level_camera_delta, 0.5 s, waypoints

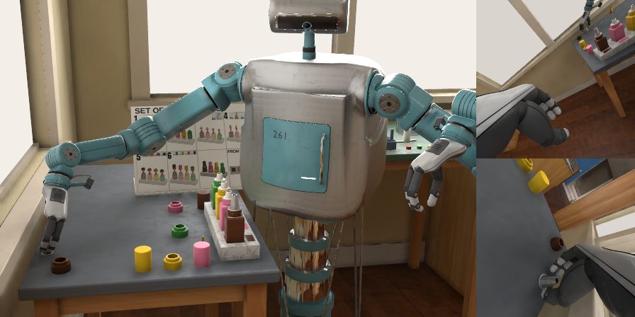R -462 562 1246, -33 94 -12, 33 0 -94, 35, tips 15 22 124, 21 72 126, 4 71 125. L 392 390 1087, 0 100 0, 87 0 50, 31, tips 15 -24 124, 21 -70 125, 4 -70 125. Base. Camera 588, 0 26 96, 100 -1 0

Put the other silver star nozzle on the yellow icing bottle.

R500505500500500500499t500502500i500498500m500499500 L500500500500500500501t500499500i500499500m500500500 B500500500
